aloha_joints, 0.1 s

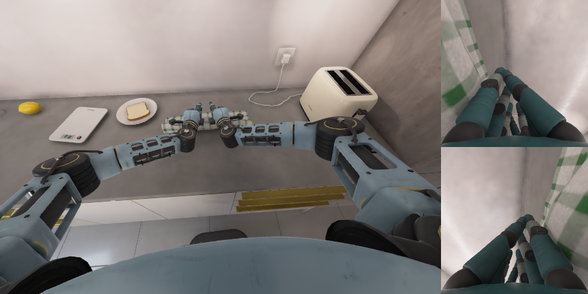R joints 70 25 -103 86 -19 -57 -71, 660 -48 79, 97 15 -19, -19 -3 -98, 0, tips 18 15 132, 19 23 141, -19 10 140, -19 -12 140. L joints 61 25 -92 86 -23 -54 -79, 660 44 81, 97 -15 -19, 19 -3 98, 0, tips 18 -15 132, 19 -23 141, -19 -12 140, -19 10 139. Torso joints 761. Base. Camera 122 -8 540, 56 -6 -83, -11 -99 0
[1.069, 0.441, -1.602, 1.497, -0.404, -0.947, -1.376, 0.00, 0.018, -0.015, 0.132, 0.019, -0.023, 0.141, -0.019, -0.012, 0.140, -0.019, 0.010, 0.139, 1.220, 0.436, -1.800, 1.507, -0.332, -0.988, -1.235, 0.00, 0.018, 0.015, 0.132, 0.019, 0.023, 0.141, -0.019, 0.010, 0.140, -0.019, -0.012, 0.140, 0.761, 0.000, 0.000, 0.000]

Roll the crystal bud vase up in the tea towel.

[1.070, 0.417, -1.598, 1.438, -0.421, -0.914, -1.355, 0.00, 0.018, -0.035, 0.119, 0.019, 0.029, 0.121, -0.019, -0.012, 0.140, -0.019, 0.010, 0.139, 1.215, 0.415, -1.796, 1.449, -0.351, -0.955, -1.212, 0.00, 0.018, 0.035, 0.119, 0.019, -0.029, 0.120, -0.019, 0.010, 0.139, -0.019, -0.012, 0.140, 0.761, 0.000, 0.000, 0.000]
